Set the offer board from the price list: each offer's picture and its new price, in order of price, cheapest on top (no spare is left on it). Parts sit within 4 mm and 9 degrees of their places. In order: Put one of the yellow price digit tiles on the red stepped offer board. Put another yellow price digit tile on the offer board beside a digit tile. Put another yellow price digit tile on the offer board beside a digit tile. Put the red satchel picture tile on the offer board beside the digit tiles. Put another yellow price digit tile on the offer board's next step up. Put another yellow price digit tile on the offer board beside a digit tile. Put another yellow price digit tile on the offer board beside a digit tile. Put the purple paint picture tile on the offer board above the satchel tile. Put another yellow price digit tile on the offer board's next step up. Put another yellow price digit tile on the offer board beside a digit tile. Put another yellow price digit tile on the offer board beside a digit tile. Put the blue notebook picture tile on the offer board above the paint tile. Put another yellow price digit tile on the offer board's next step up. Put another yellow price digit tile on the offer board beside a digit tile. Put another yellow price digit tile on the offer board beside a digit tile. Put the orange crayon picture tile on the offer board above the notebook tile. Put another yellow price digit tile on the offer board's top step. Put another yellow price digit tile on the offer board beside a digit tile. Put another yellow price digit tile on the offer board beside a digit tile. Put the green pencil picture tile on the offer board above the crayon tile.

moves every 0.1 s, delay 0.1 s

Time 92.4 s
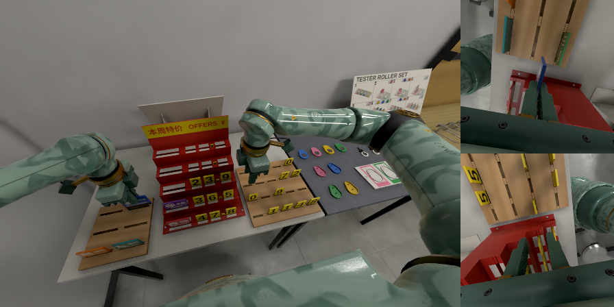C548 R517607319499600500521501402030e590556313 L427613305500600500479500598004e374559255

R537531481 L536482521
R534534482 L536491521
R529535485 L532502519
R521533490 L525512515
R512527493 L516516510
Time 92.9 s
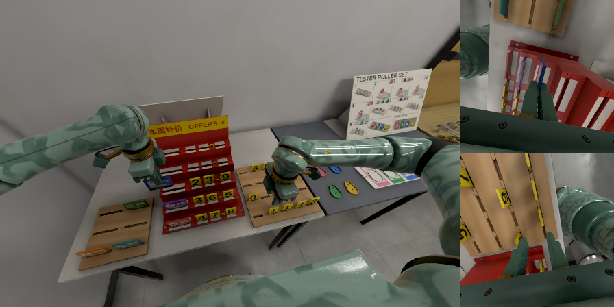C548 R537627309500600500521500402030e609564297 L447606316500600499479501598004e389556275

R505519497 L508514505
R502511498 L502509501
R500504499500499500500
R500500499
R500499500
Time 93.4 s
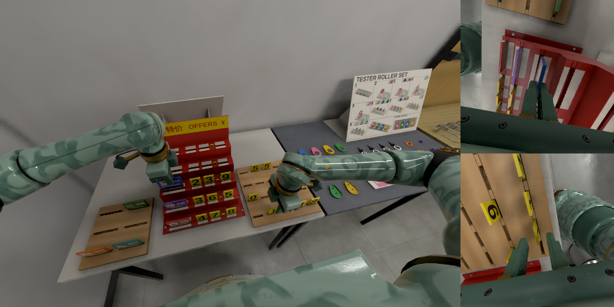C548 R540634307500600500522500402030e610566295 L451611319501600500479500598004e391559276

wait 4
R499499500
hold
hold
hold
R500508500500501500500 L501504500
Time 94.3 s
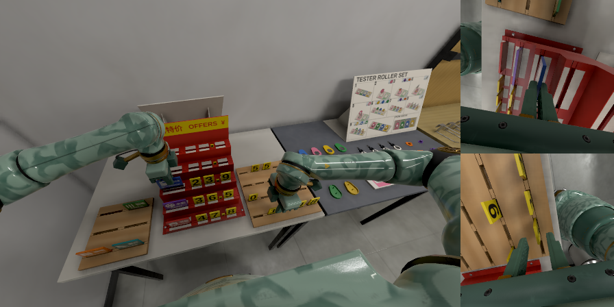C548 R540634308500600500522500402030e610566295 L450611318501600500479500598004e391559276

R500516501 L502509500500499500500
R500517500 L502511499
R500513500 L501510500
R500509499 L500509500
R500505500 L500507499
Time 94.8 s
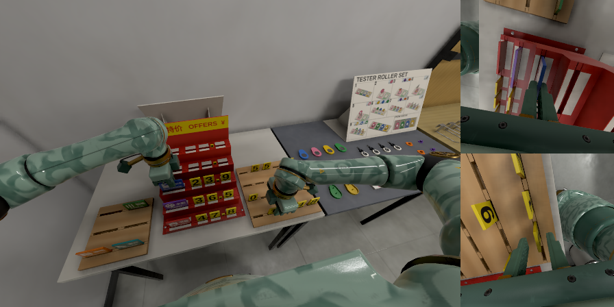C548 R540641308500600500521500402030e609569295 L451616319500600500478501598004e392562276

L500504500501500500500
hold
hold
hold
R500500500500500500470 L500501500500500500514
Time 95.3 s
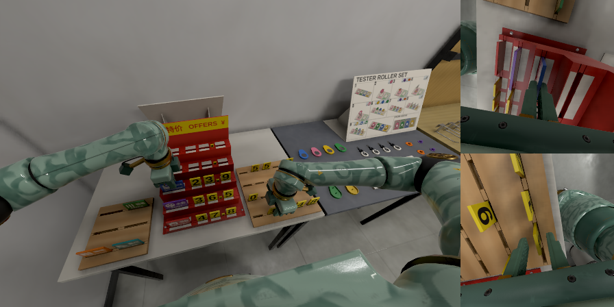C548 R540642308500600500521500402030e609570295 L451617319500600500478500598004e392563275

L500501500500500500509
hold
hold
R500498499 L500499499
R500494499 L500495499
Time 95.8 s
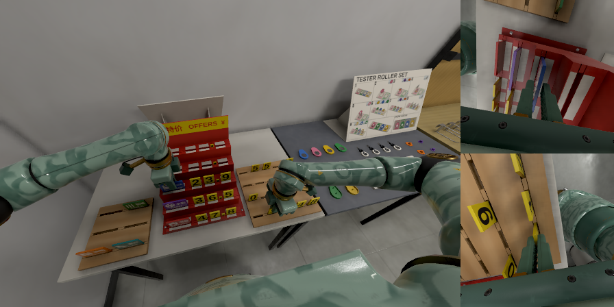C548 R540642308500600500521500402004e609569295 L451618319500600500478500598013e392563275

R500488500 L500489499
R497478501 L499481499
R492469503e495486511 L496476497
R481463507 L487474490
R471461510 L477475483500500500517
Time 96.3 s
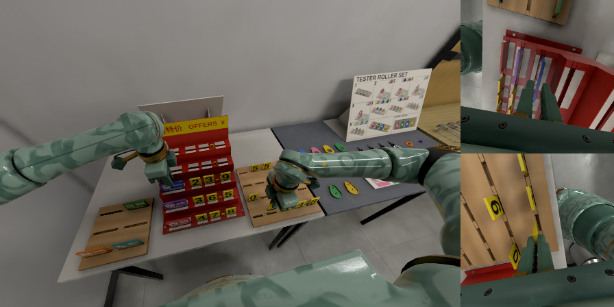C548 R537631309500600500521500402004e608566297 L449609317500600500478500598013e390558276

R464462512500500499500 L468483476e472491474
R461465514 L463493471
R459468515 L460503469
R458469515 L460509469
R458471515 L461515469
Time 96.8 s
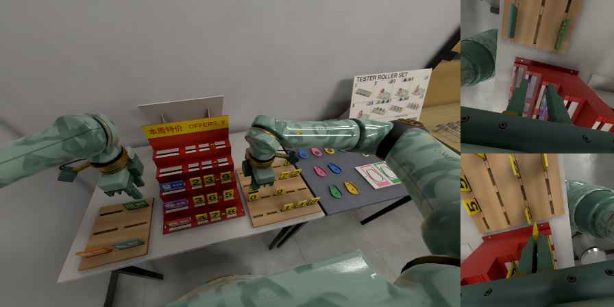C548 R515610317501600500521499402004e587558313 L429605302501600501478499598030e373554256

R457471515 L461517470
R457472515 L462518471
R456473516 L463519470
R455476517 L464521471499501501500
R454479516 L465523472
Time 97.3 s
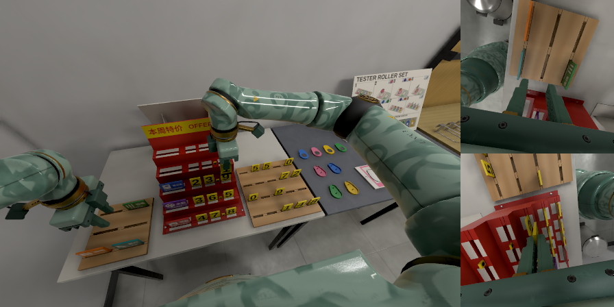C548 R491595326501600499521499402004e563549321 L409615287500600500479500598030e364554230

R452487517 L466526474
R452496518 L468528476
R459508515 L476529480
R469518512502499501500 L483527486
R483519507 L491520493
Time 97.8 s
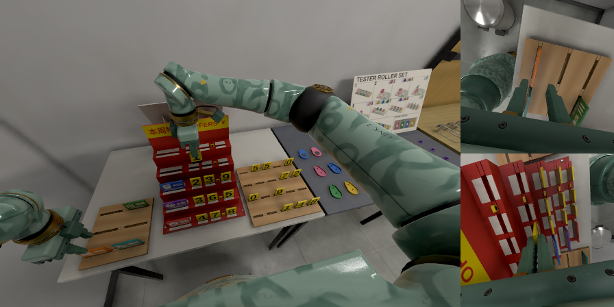C548 R468595334501600499521499402004e539546319 L394631276500600500479500598030e362551216

R493515504501500501500 L497513497
R499509501 L500506499
R500503500
L500500499
hold
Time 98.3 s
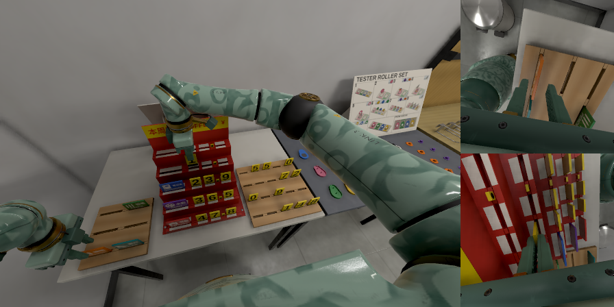C548 R466599335500600500521500402004e537548318 L393634275500600500479500598030e362552215

R501500500
R501503499
R501507499
R500510499
R500510499
R500509499
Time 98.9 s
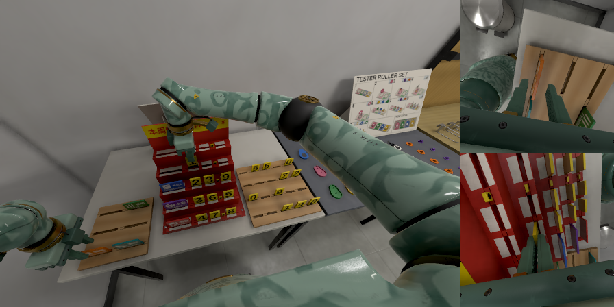C548 R466603334500600500521500402004e537551317 L393635275500600500479500598030e362551215

R501507500
hold
hold
R500500500
hold
R500500500500500500514
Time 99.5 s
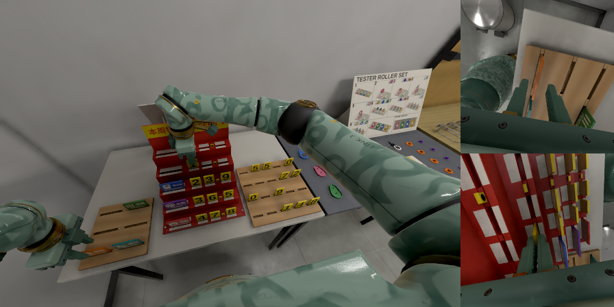C548 R466605334500600500521500402004e537552317 L393634275500600500479500598030e362551215

R500500500500500500509
hold
hold
R500499499
R500494499
R501487499
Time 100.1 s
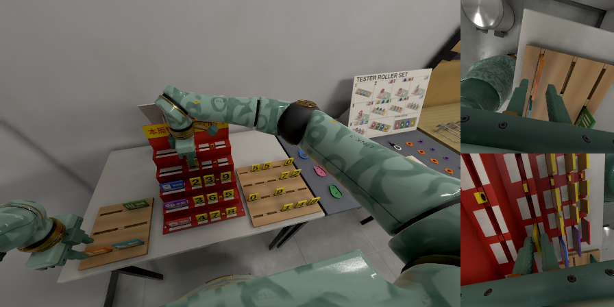C548 R466605334500600500521500402013e537552317 L393634275500600500479500598030e362551215

R503479499
R507474499
R521473497
R535476495
R546485493
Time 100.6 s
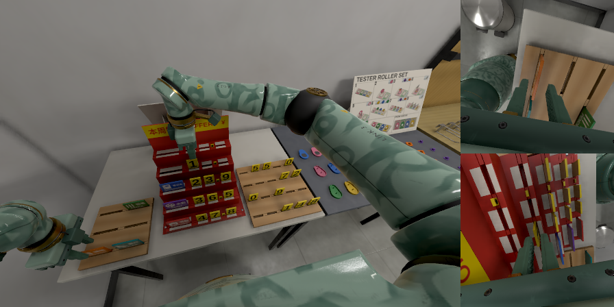C548 R473593333500600500521500402013e546544320 L393635275500600500479500598030e362551215

R552495492
R554505492
R554511492499500499517
R553515491
R553516491
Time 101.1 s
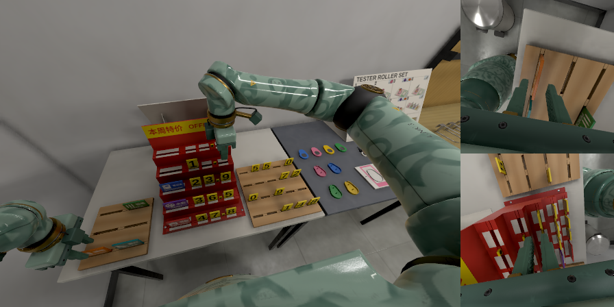C548 R500593329500600501521501402030e574547319 L393635275500600500479500598030e362551215

R552517491
R552517492
R552517492
R552518491
R551518491
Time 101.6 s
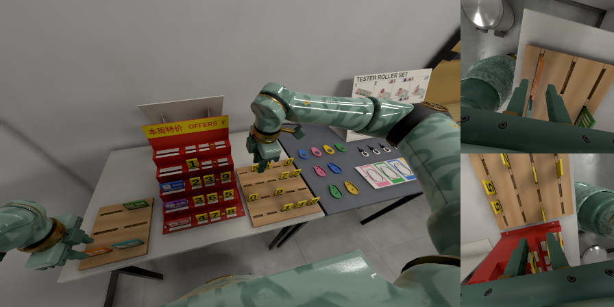C548 R528602325500600500522500402030e601551307 L393634275500600500479500598030e362551215

R550518492
R551519492
R550520492499500500500
R549521492
R549523492
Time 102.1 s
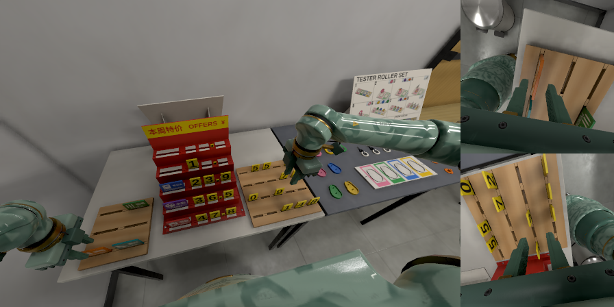C548 R552612321500600500522500402030e618551291 L393634275500600500479500598030e362551215

R547525492
R544528493
R536530494
R527528496
R516522498
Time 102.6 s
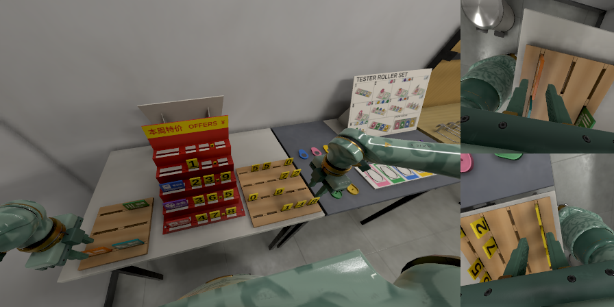C548 R578628317500600499522499402030e630548273 L393634275500600500479500598030e362551215

R507515498
R502507499
hold
R500500500
hold
R500501500
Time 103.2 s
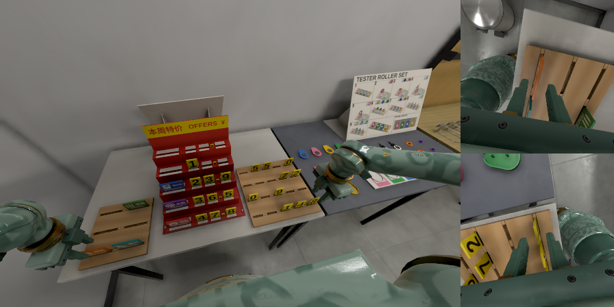C548 R581634317500600500522499402030e630549272 L393634275500600500479500598030e362551215

R500507500
R501514501
R501515501
R500514500
R500509499
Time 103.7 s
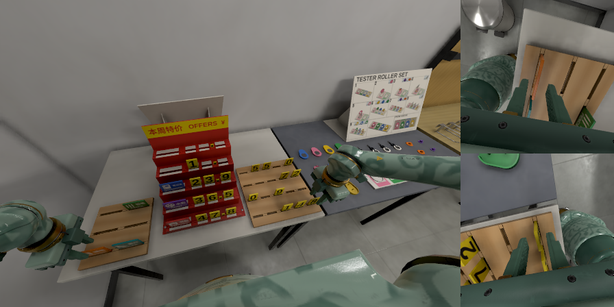C548 R581640317501600499522499402030e629552274 L393634275500600500479500598030e362551215

R500504499
R500501500
hold
R500500500500501501470
hold
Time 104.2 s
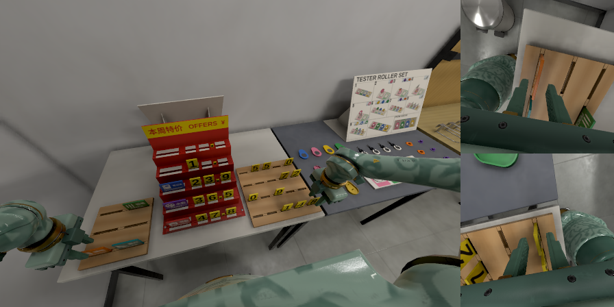C548 R581641317500600500522499402030e628552274 L393634275500600500479500598030e362551215

R500500500500500500500
hold
R500498500
R500494499
R500487499
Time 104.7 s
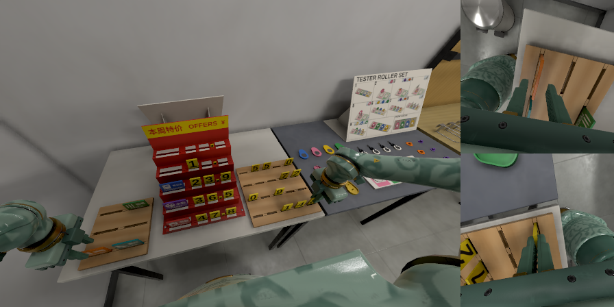C548 R581640317500600500521500402004e629552274 L393634275500600500479500598030e362551215

R499476500
R496465502
R486458505
R476457507
R466461510
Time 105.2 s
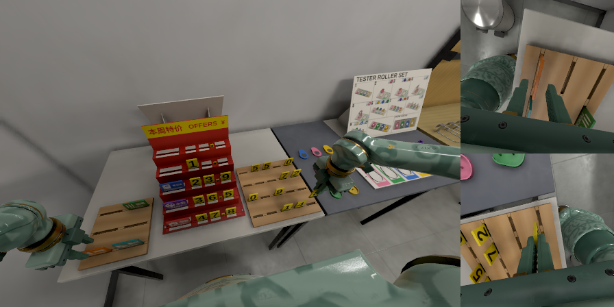C548 R577624319500600500521500402004e630548273 L393634275500600500479500598030e362552216

R458468511e482506533
R453474511500500499500e476505540
R451477512
R450478511 L500500500
R449479510
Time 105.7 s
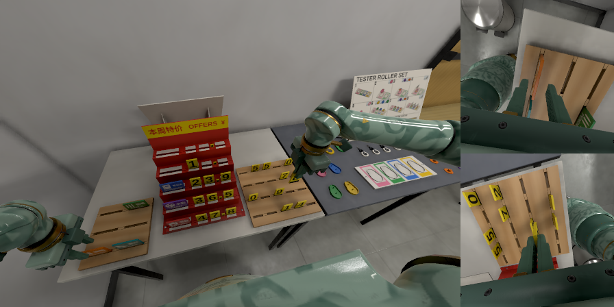C548 R553609325501600500521500402004e620550290 L393635275500600500479500598030e362552215

R449479510
R449479509
R448480508
R449481508
R448481508
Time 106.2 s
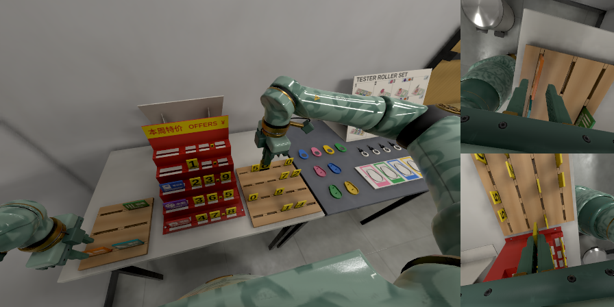C548 R525598330501600499521499402004e597550310 L393635275500600500479500598030e362552216

R449483508
R447485507
R447489507
R446496508
R447503508
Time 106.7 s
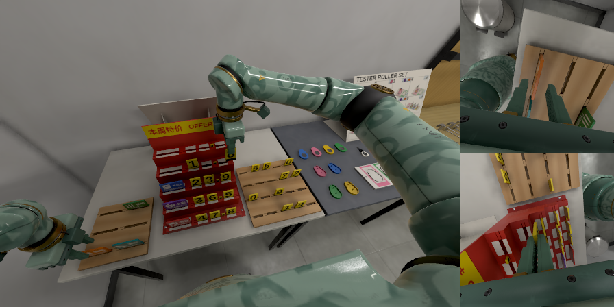C548 R497590334501600499521499402004e570545320 L393635275500600500479500598030e362552216

R455513507
R466521506
R480521504
R492515502
R499508501
